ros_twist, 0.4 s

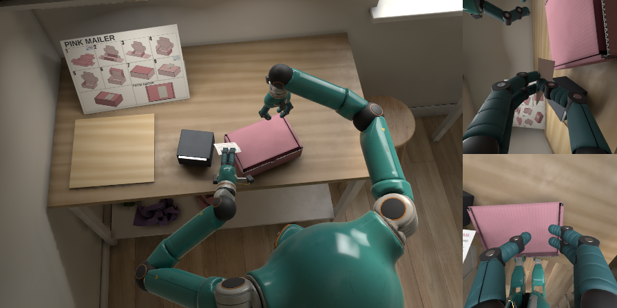R 575 -160 970, 3 -1 -100, -5 -100 1, 27, tips 0 -23 146, 12 22 147, -12 22 147. L 504 49 979, 81 -45 -37, -32 18 -93, 0, tips 0 3 142, 12 -7 146, -12 -7 146. Base. Camera -83 288 2286, 40 -17 -90, -44 -90 -3

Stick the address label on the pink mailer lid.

right_twist: {linear: {x: 0.000, y: 0.000, z: 0.000}, angular: {x: 0.00, y: 0.00, z: 0.00}}
right_gripper: {position: 0.028}
right_thumb: {thumb_x: 0.000, thumb_y: 0.000, thumb_z: 0.000}
right_index: {index_x: 0.000, index_y: 0.000, index_z: 0.000}
right_middle: {middle_x: 0.000, middle_y: 0.000, middle_z: 0.000}
left_twist: {linear: {x: 0.013, y: -0.233, z: 0.011}, angular: {x: -0.01, y: 0.00, z: 0.38}}
left_gripper: {position: 0.000}
left_thumb: {thumb_x: 0.000, thumb_y: 0.000, thumb_z: 0.000}
left_index: {index_x: 0.000, index_y: 0.000, index_z: 0.000}
left_middle: {middle_x: 0.000, middle_y: 0.000, middle_z: 0.000}
cmd_vel: {linear: {x: 0.000, y: 0.000}, angular: {z: 0.000}}
